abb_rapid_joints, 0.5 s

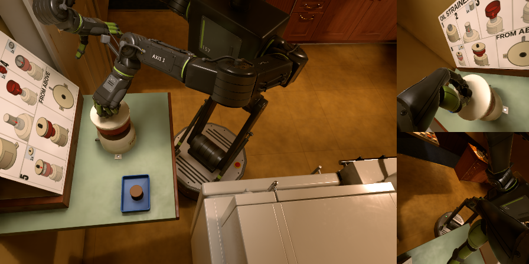R joints 130 48 -127 93 -42 115 39, 365 -306 230, -1 0 -100, -100 -2 1, 96, tips 15 -32 110, 21 125 111, 4 126 112, -12 126 109, -30 121 87. L joints 114 1 -103 92 73 -78 96, 490 -101 190, 4 -3 -100, -100 -3 -4, 12, tips 15 -31 124, 25 -62 126, 6 -55 124, -10 -43 56, -22 -42 51. Torso joints 472. Base. Camera 716 389 879, -44 -30 -85, -66 74 8
T_ROB_R: MoveAbsJ [130.2,47.8,-126.6,93.4,-42.0,114.9,39.0], vmax, fine, tool0;
T_ROB_R: g_MoveTo 96.0;
T_ROB_R: Set_thumb [15.2,-31.7,110.5];
T_ROB_R: Set_index [21.2,125.2,111.1];
T_ROB_R: Set_middle [3.9,125.6,112.3];
T_ROB_R: Set_ring [-12.1,125.8,108.9];
T_ROB_R: Set_little [-29.6,121.3,87.1];
T_ROB_L: MoveAbsJ [113.7,0.8,-102.8,91.5,73.4,-77.6,96.5], vmax, fine, tool0;
T_ROB_L: g_MoveTo 12.2;
T_ROB_L: Set_thumb [14.6,-31.5,123.7];
T_ROB_L: Set_index [25.2,-62.4,126.3];
T_ROB_L: Set_middle [5.8,-55.0,124.3];
T_ROB_L: Set_ring [-10.2,-43.2,55.8];
T_ROB_L: Set_little [-22.0,-42.0,50.7];
Set_torso [472.2];
Set_base [0.0,0.0,0.0];

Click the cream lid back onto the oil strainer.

T_ROB_R: MoveAbsJ [130.2,47.8,-126.6,93.4,-42.1,114.9,38.9], vmax, fine, tool0;
T_ROB_R: Set_thumb [15.6,-30.8,111.2];
T_ROB_R: Set_index [21.3,125.2,111.2];
T_ROB_R: Set_middle [3.1,125.1,111.8];
T_ROB_R: Set_ring [-12.1,125.9,108.8];
T_ROB_R: Set_little [-29.5,121.3,87.1];
T_ROB_L: MoveAbsJ [113.9,0.4,-102.6,91.0,73.7,-78.1,96.6], vmax, fine, tool0;
T_ROB_L: g_MoveTo 19.5;
T_ROB_L: Set_thumb [14.8,-26.7,123.8];
T_ROB_L: Set_index [25.5,-67.3,126.4];
T_ROB_L: Set_middle [6.0,-59.5,124.6];
T_ROB_L: Set_ring [-10.7,-42.8,55.4];
T_ROB_L: Set_little [-21.2,-41.2,51.4];
Set_base [-0.2,0.1,0.0];
